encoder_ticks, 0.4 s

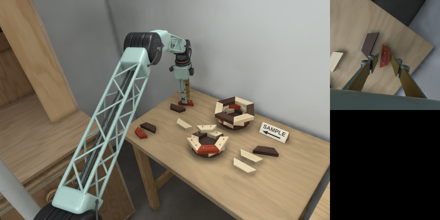R joints -24 63 55 0 62 -89, 974 424 56, 0 0 -100, 92 40 0, 53. Torso joints 155. Base. Camera 44 -459 927, 52 62 -60, 70 -71 -13
1773,2767,2673,2047,2753,1034,53,155,0,0,2048

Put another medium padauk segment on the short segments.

1773,2781,2678,2047,2733,1033,53,155,0,0,2048
